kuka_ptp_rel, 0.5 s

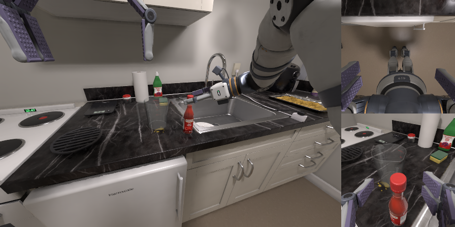R joints 153 -7 -40 103 99 -77 60, 505 -239 174, 68 59 -43, 65 -76 -1, 84. L joints 159 4 74 57 -31 -115 58, 280 21 326, 0 0 -100, 0 -100 0, 120. Torso joints 444. Camera 88 -25 331, 86 -25 -44, -28 -96 0

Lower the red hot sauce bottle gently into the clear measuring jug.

R: PTP_REL {A1 -0.33, A2 -0.21, A3 0.62, A4 0.16, A5 0.85, A6 0.74, A7 -0.47}
R: GRIP(2.1)
